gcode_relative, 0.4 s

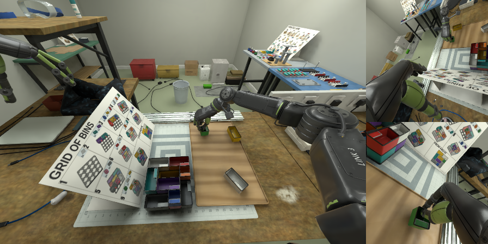R 547 -115 60, 0 0 -100, 4 100 0, 0, tips 15 40 125, 17 53 126, 6 44 74, -10 40 66, -21 39 60. L 397 337 387, 0 0 -100, -69 72 0, 96, tips 15 12 123, 21 -106 124, 4 -106 125, -13 -107 122, -28 -104 102. Base. Camera 107 -2 539, 72 -3 -69, -4 -100 0

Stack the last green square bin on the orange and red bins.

T1 G91 G1 X-45.9 Y20.2 Z40.3 A0.3 B0.0 C-20.3 S0.0
T1 M100 (thumb) 0.2 3.9 -1.0
T1 M100 (index) 0.2 -3.5 -1.0
T1 M100 (middle) 0.0 0.1 -3.7
T1 M100 (ring) 0.1 -0.1 -3.7
T1 M100 (little) 0.0 0.0 -3.7
T2 G91 G1 X-0.2 Y-0.3 Z0.2
